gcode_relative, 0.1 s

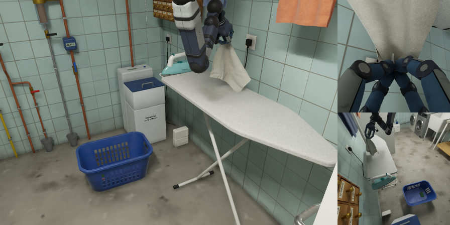R 433 137 1168, 65 20 -73, 23 87 44, 5, tips 0 -10 147, 11 0 147, 0 12 147, -10 1 147. Base. Camera -662 -754 1466, 54 70 -47, 79 -62 -2

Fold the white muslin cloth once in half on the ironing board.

G91 G1 X-8.6 Y22.6 Z0.1 A0.1 B-0.2 C2.8 S0.0
